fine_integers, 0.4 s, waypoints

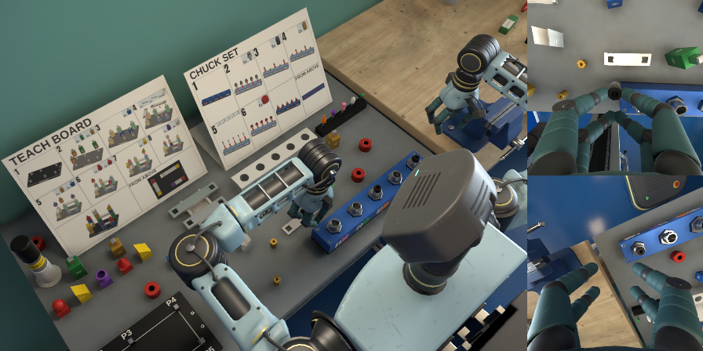R 308 -487 191, 0 -1 -100, 38 93 -1, 44, tips 19 -30 131, 19 30 131, -19 29 131, -19 -30 131. L 351 -64 124, 0 0 -100, 4 -100 0, 12, tips 19 14 130, 19 -15 130, -19 -5 130, -19 6 130. Base. Camera -24 393 1119, 44 -37 -82, -64 -77 0
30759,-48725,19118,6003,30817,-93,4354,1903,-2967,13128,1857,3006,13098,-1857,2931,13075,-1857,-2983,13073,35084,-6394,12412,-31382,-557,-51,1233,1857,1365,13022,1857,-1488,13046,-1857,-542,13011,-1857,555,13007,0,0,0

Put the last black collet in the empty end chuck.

30759,-48739,19112,6003,30814,-82,4357,1902,-2962,13131,1857,2955,13080,-1857,2965,13079,-1857,-3004,13073,29945,-12062,11213,-31441,-548,6,0,1857,401,12631,1857,62,12375,-1857,846,12244,-1857,-831,12242,-9,3,-1
